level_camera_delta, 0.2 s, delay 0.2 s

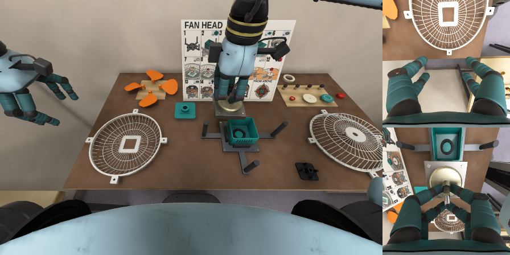R 85 234 247, -1 100 0, 0 0 -100, 8, tips 19 -12 129, 19 12 130, -19 5 127, -19 -4 127. L -348 250 222, 0 100 0, -5 0 -100, 69, tips 18 42 131, 19 -42 131, -19 -43 131, -19 42 131. Base. Head 0 57. Camera 445, 0 84 54, 100 0 0

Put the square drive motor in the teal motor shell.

R566545496500500499492t500528483i500457465m500466471r500534471 L500500500500500500501t500500500i500500500m500500500r500500500 B500500500
